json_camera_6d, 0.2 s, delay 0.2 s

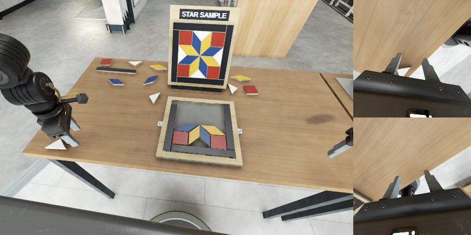R 492 121 460, -1 62 79, 86 41 -31, 62. L -345 60 540, 1 61 79, 31 75 -59, 55. Base. Head 8 52. Camera 522, 0 -62 -79
{"right": {"position": [0.492, 0.121, 0.460], "rotation": [0.515, -0.672, 0.532, 0.857, 0.409, -0.313], "gripper": 0.062}, "left": {"position": [-0.345, 0.060, 0.540], "rotation": [0.951, -0.248, 0.184, 0.309, 0.749, -0.586], "gripper": 0.055}, "base": [0.000, 0.000, 0.000], "head": [0.140, 0.907]}

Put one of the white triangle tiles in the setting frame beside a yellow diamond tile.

{"right": {"position": [0.492, 0.121, 0.460], "rotation": [0.515, -0.672, 0.532, 0.857, 0.408, -0.314], "gripper": 0.062}, "left": {"position": [-0.415, 0.064, 0.542], "rotation": [0.998, -0.050, 0.035, 0.061, 0.786, -0.616], "gripper": 0.055}, "base": [0.000, 0.000, 0.000], "head": [0.141, 0.907]}
